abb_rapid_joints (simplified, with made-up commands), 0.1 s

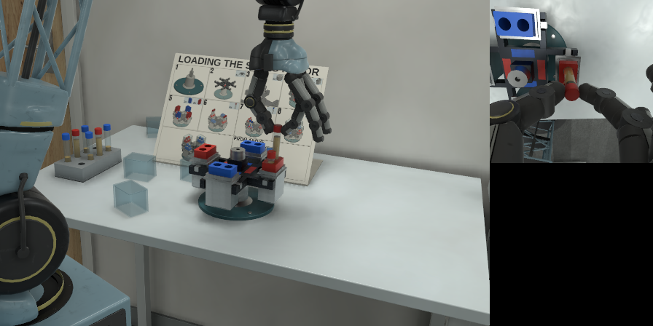R joints 9 12 11 105 -6 63 76, 638 -7 193, 1 -5 -100, 32 -94 5, 13, tips 0 -19 175, 30 94 176, 0 17 178, -30 95 176. Torso joints 321. Base. Camera -213 -663 514, 70 61 -36, 67 -74 3
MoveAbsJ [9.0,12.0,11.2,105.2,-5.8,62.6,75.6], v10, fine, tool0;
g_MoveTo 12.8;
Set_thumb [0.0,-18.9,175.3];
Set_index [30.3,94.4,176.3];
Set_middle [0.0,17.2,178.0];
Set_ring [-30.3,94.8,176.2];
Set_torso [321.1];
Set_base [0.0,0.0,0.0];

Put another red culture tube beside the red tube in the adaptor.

MoveAbsJ [9.0,12.3,11.1,105.6,-5.9,62.0,75.7], v40, fine, tool0;
g_MoveTo 0.3;
Set_thumb [0.0,-12.5,172.8];
Set_index [30.3,94.0,176.5];
Set_middle [0.0,7.4,174.3];
Set_ring [-30.3,95.2,176.0];
